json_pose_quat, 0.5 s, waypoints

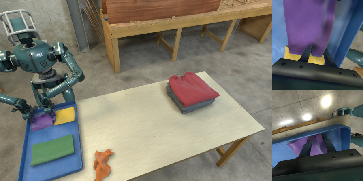R 433 -114 829, -5 0 -100, -100 2 5, 42. L 429 32 834, -6 -5 -100, -100 2 6, 42. Base. Camera 1456 423 1938, -67 23 -70, 33 95 0
{"right": {"position": [0.433, -0.114, 0.829], "rotation": [0.018, 0.701, -0.713, -0.020], "gripper": 0.042}, "left": {"position": [0.429, 0.032, 0.834], "rotation": [0.039, 0.702, -0.712, -0.003], "gripper": 0.042}, "base": [0.000, 0.000, 0.000]}

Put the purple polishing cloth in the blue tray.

{"right": {"position": [0.418, -0.113, 0.833], "rotation": [0.050, 0.699, -0.711, -0.054], "gripper": 0.066}, "left": {"position": [0.414, 0.033, 0.838], "rotation": [0.072, 0.701, -0.709, -0.035], "gripper": 0.066}}
